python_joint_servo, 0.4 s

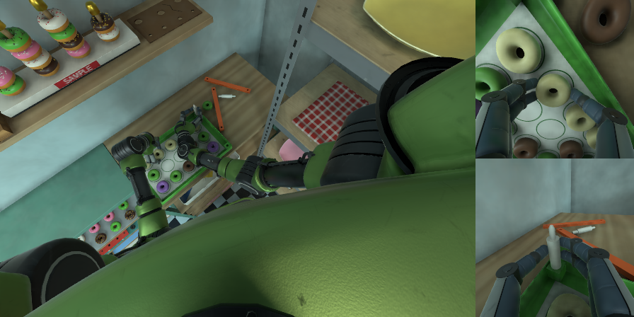R joints -39 18 50 -107 -41 -147, 643 -23 62, 75 -64 -16, -64 -76 0, 14, tips 0 -17 146, 12 14 148, -12 15 147. L joints 3 -2 101 20 -63 149, 511 211 23, 0 0 -100, 91 -42 0, 45, tips 0 30 144, 12 -32 146, -12 -32 146. Torso joints 690. Base. Camera 82 -19 848, 31 -12 -94, -37 -93 0
right.servo_j([-0.688, 0.306, 0.865, -1.863, -0.714, -2.560])
right.gripper.move(0.014)
right.move_thumb(0.000, -0.017, 0.146)
right.move_index(0.012, 0.014, 0.148)
right.move_middle(-0.012, 0.015, 0.147)
left.servo_j([0.051, -0.043, 1.757, 0.341, -1.098, 2.593])
left.gripper.move(0.045)
left.move_thumb(0.000, 0.030, 0.144)
left.move_index(0.012, -0.032, 0.146)
left.move_middle(-0.012, -0.032, 0.146)
torso.move(0.690)
base.move(0.000, 0.000, 0.000)

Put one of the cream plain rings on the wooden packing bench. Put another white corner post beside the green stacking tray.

right.servo_j([-0.687, 0.305, 0.866, -1.863, -0.712, -2.561])
right.gripper.move(0.000)
right.move_thumb(0.000, 0.011, 0.130)
right.move_index(0.012, -0.009, 0.136)
right.move_middle(-0.012, -0.007, 0.136)
left.servo_j([0.051, -0.044, 1.758, 0.341, -1.098, 2.593])
left.gripper.move(0.029)
left.move_thumb(0.000, 0.015, 0.141)
left.move_index(0.012, -0.019, 0.144)
left.move_middle(-0.012, -0.018, 0.144)
